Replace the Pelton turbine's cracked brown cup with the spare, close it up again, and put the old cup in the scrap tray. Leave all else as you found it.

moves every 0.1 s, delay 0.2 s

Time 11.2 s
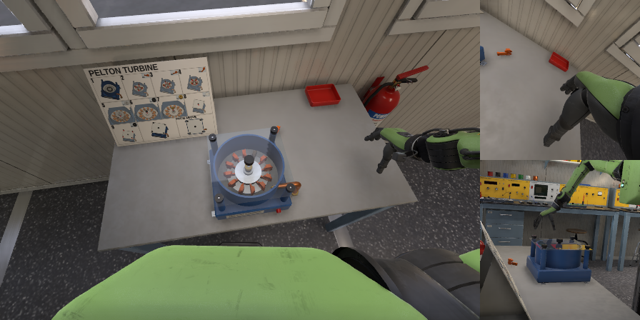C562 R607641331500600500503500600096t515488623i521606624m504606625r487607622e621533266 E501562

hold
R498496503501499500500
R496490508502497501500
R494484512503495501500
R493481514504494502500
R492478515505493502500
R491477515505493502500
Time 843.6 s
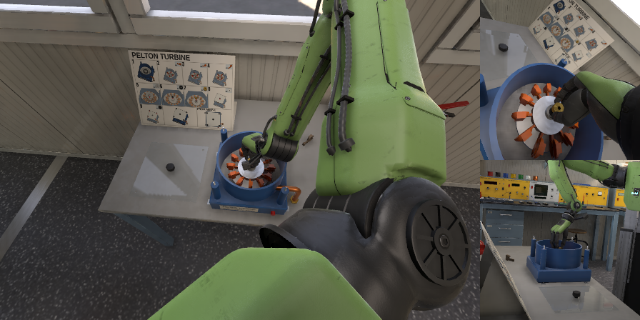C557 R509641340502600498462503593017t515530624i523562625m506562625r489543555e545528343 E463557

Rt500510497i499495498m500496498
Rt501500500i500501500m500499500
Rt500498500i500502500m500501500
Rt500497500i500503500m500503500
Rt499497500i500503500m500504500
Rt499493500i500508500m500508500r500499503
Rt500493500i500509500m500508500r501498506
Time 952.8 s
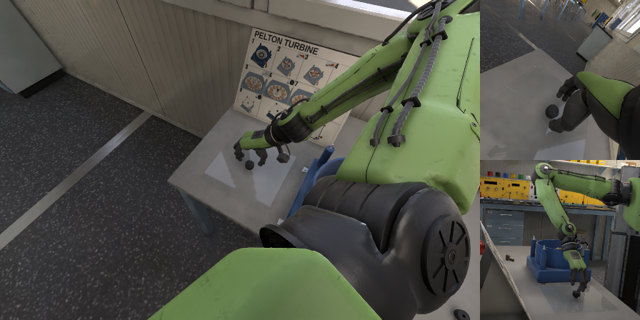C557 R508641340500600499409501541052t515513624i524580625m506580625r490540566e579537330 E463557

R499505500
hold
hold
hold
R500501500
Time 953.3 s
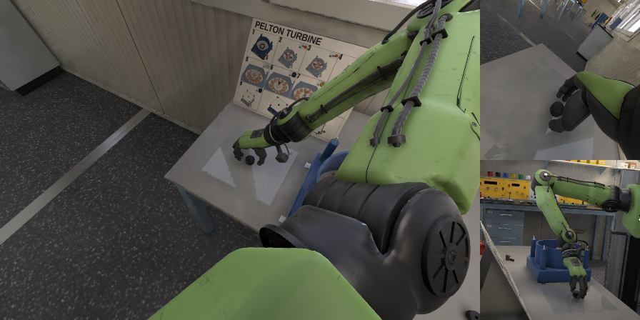C557 R508640340500600500409500541052t515513624i524580625m506580625r490540566e579536330 E463557

Rt500503500i500497500m500497500
Rt500504500i500495500m500495500
Rt500504500i500495500m500495500
Rt500504500i500495500m500495500
Rt500504500i500495500m500495500
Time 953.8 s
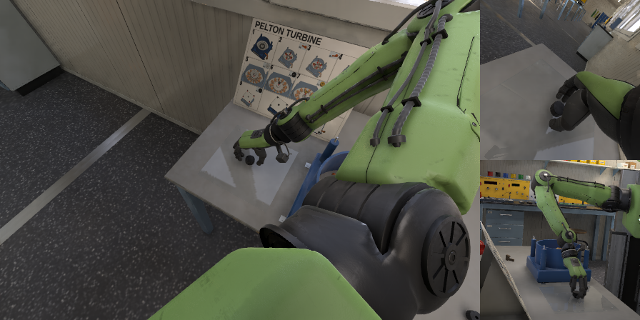C557 R508640340500600499409501541044t515517624i524576625m506576625r490540566e579536330 E463557

Rt500504500i500495500m500495500
Rt500504500i500495500m500495500
Rt500504500i500495500m500495500
Rt500505500i500495500m500495500
Rt499505500i500495500m500495500
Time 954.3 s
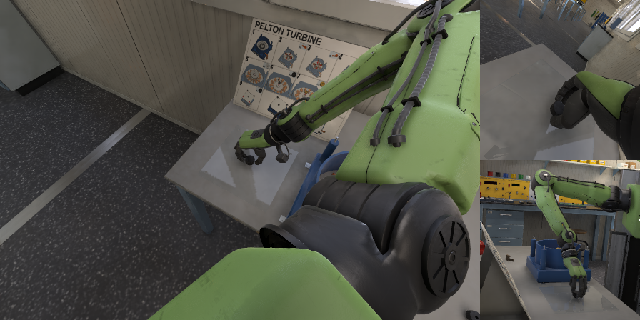C557 R508640340500600499409501541031t516522625i524568625m506568625r490540566e579536330 E463557

Rt499500500i500495500m500498500
Rt500509498i499496499m500496498r500500499
Rt502520494i498491497m500491496r500500497
Rt503530489i498487495m499487494
Rt503528490r500500497
Rt503528490i498486495m499486494r500500497
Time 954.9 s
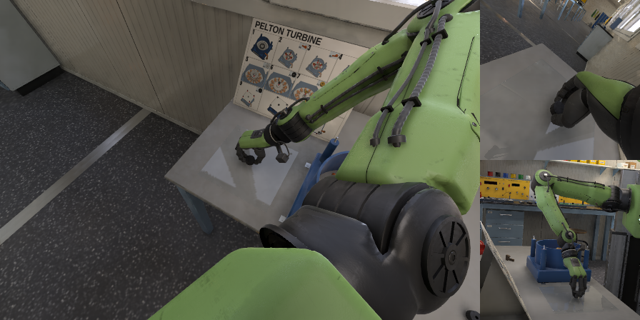C557 R508640340500600499409500541024t515526624i524565625m506565625r490540563e579536330 E463557

hold
Rm500486495r500500497
hold
Rr500501497
hold
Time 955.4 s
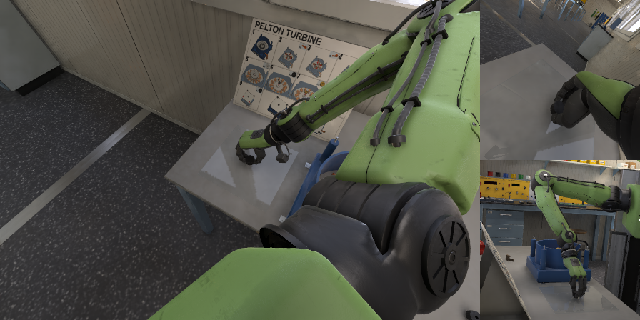C557 R508640340500600499409500541024t515526624i524565625m506565625r490540559e579536330 E463557

hold
R499499500r500501499
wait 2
Rr499501499
hold
R500498500
R500495500e499494500
R499489500e499489500
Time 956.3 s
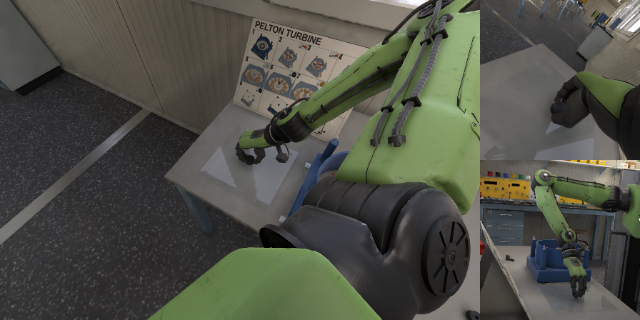C557 R508640340500600500409500541024t515526624i524565625m506565625r489543556e579536330 E463557

R499483499e499483500
R500476499e499479500
R500471499e499476500
R500470500e499475500
R502472500e499476500
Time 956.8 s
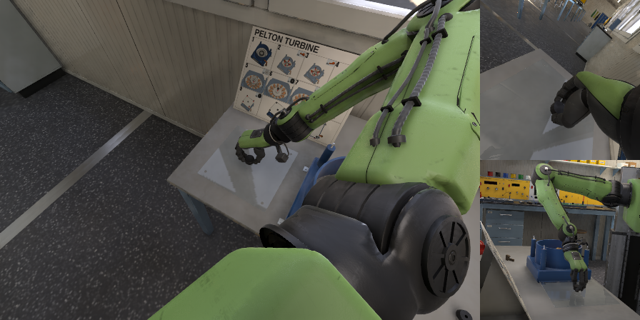C557 R507639340500600500409500541024t515526624i524565625m506565625r489543556e579535330 E463557

R503472500e499477500
R503473499e500477500
R503474499e500477500
R503473499e499477500
R503473499e499477500
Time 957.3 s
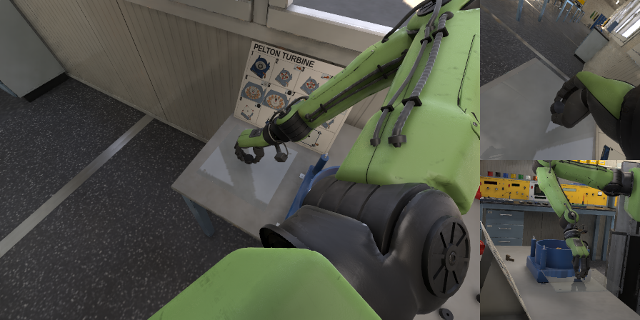C557 R507639340500600500409500541024t515526624i524565625m506565625r489543556e579535330 E463557

R502473499e499477500
R503473499e499477500
R503473500e499477500
R503473500e499477500
R502473499e499477500
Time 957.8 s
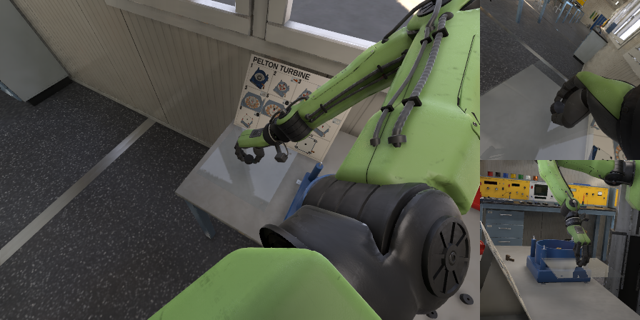C557 R507639340500600500409500541024t515526624i524565625m506565625r489543556e579535330 E463557

R502475499e500477500
R502480499e501479500
R502487499
R501494499
hold
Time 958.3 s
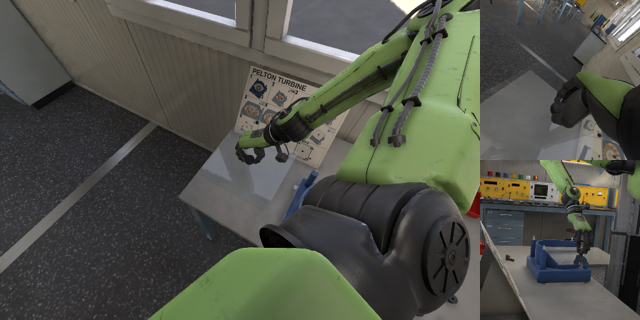C557 R508640340500600499409500541024t515526624i524565625m506565625r489543556e579536330 E463557

hold
hold
hold
R499497500
R499494500
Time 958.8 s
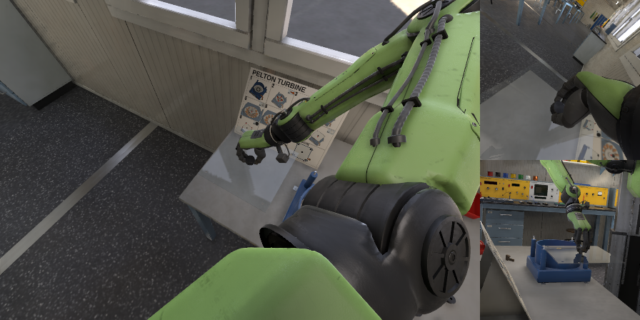C557 R508640340500600499409501541024t515526624i524565625m506565625r489543556e579536330 E463557

R499492500
hold
hold
hold
B499500498
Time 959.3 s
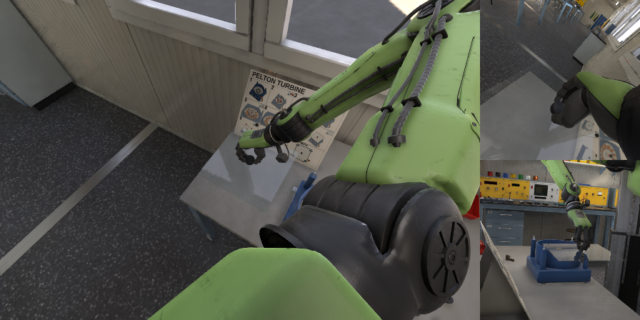C557 R508640340500600499409500541024t515526624i524565625m506565625r489543556e579536330 E463557

B494500488
B486500473
B479501457
B472501444
B467502435
B464502430
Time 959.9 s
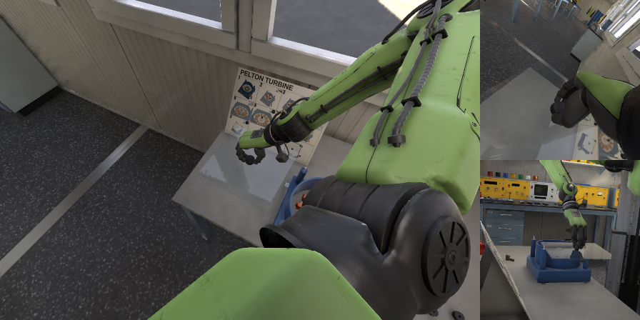C557 R508640340501600499409501541024t515526624i524565625m506565625r489543556e583535327 E463557

R500499499 B464502427
B465502430
B467502435
B472502445
B479501458
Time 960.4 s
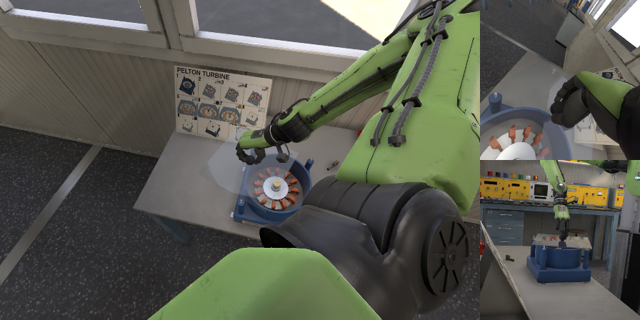C557 R508640340500600499409500541024t515526624i524565625m506565625r489543556e582536327 E463557

R497499500 B486501474
B494500489
hold
hold
hold
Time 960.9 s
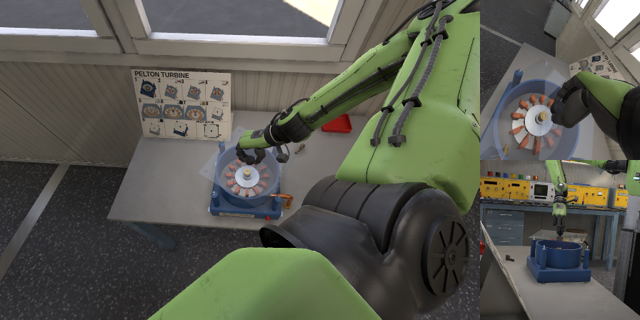C557 R508640340500600500409500541024t516526624i524565625m506565625r489543556e579536331 E463557

R500498499
hold
Ri497485495m500486493
hold
hold
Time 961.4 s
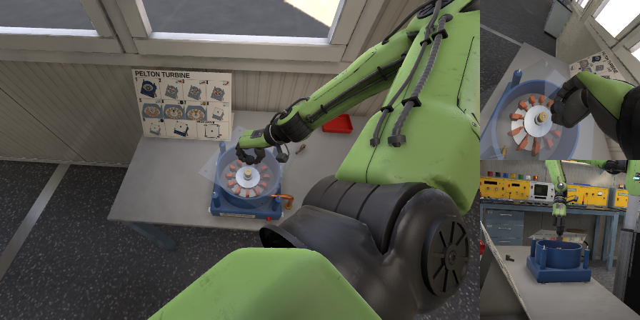C557 R508640340500600500409500541024t516526624i524565625m506565625r489543556e579536330 E463557

hold
R500499499500498500500
R500500499500496500500
R500500500500494500500
R500500500500493500500
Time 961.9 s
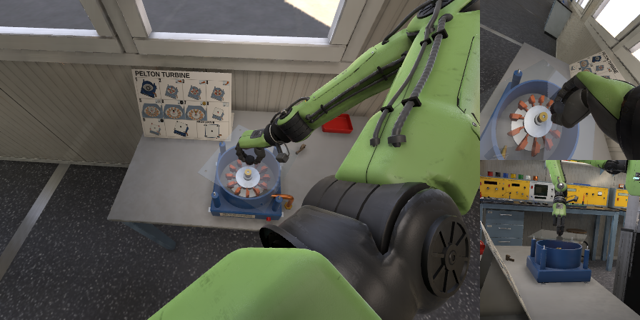C557 R508640340500600499408500539024t516526624i523565625m507565625r489543556e579536330 E463557

R499500500500493500500
R499500499500493500500
R499499499500492500500
R499498500500491500500
R499498500500491500500
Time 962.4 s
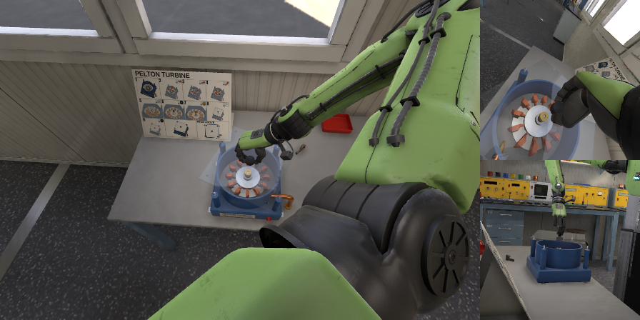C557 R508641340500600499404500527024t516526624i523565625m507565625r489543556e578535331 E463557

R499499500500491500500
R499498500500491500500
R498498499500491500500
R498497499500491500500
R499497500500491500500
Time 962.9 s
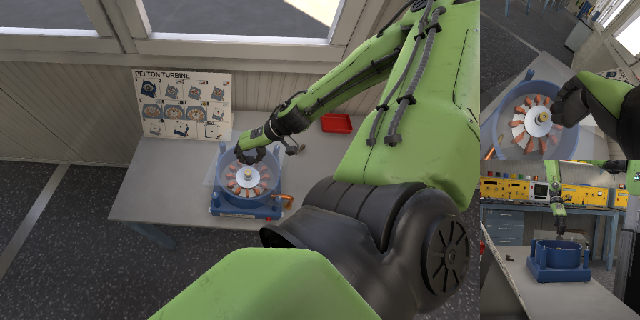C557 R508640340500600499401500513024t516526624i523565625m507565625r489543556e576533332 E463557

R499497500500492500500
R499498499500494500500
R499498499500495500500
R499497499500495500500
hold
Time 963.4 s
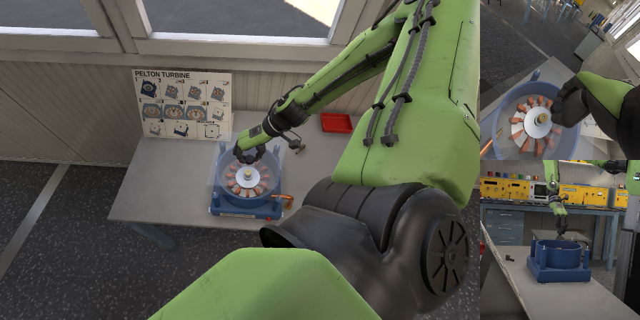C557 R508639340500600499400500497024t516526624i523565625m507565625r489543556e572531333 E463557

hold
hold
R500502500
R500507500e499508500
R499513500e499514500
